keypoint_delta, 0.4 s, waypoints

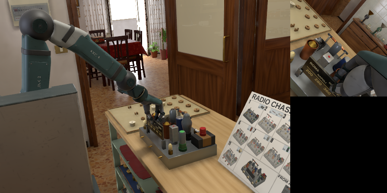R 0 461 1042, 0 100 3, 87 -2 49, 0, tips 15 40 124, 21 55 125, 3 53 125. Base. Camera 1422, -3 32 95, 100 8 0

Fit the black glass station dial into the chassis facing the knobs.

R500504499495501499503500504t499518494i499488495m501492496 B500500500
